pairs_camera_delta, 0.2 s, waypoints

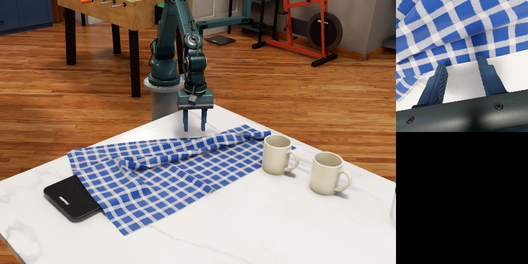R -11 -17 1400, -3 88 47, -99 4 -13, 45. Camera 1613, 2 -88 -48

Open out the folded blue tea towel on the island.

position x=-12 y=+17 z=+9 rotation rx=-0.1 ry=+0.3 rz=+0.1
